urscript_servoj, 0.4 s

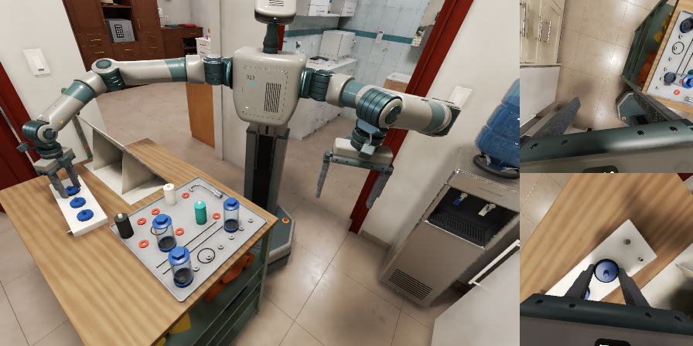R joints 86 66 -109 66 -82 68 -102, 587 -665 44, 0 0 -100, -99 -17 0, 58. L joints 95 55 -80 103 -84 103 -131, 587 345 298, 0 0 -100, 0 -100 0, 128. Torso joints 755. Base. Camera 1125 201 727, -79 -15 -60, -24 97 8
servoj([1.4975, 1.1589, -1.9057, 1.1439, -1.4248, 1.1865, -1.7777]) # right
rq_move(139) # right
servoj([1.6525, 0.9544, -1.3916, 1.7908, -1.4698, 1.7986, -2.2887]) # left
rq_move(0) # left
set_torso([0.755])
set_base([0.000, 0.000, 0.0000])

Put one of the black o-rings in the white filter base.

servoj([1.4959, 1.1591, -1.9054, 1.1436, -1.4234, 1.1878, -1.7783]) # right
rq_move(109) # right
set_base([0.000, 0.000, 0.0003])
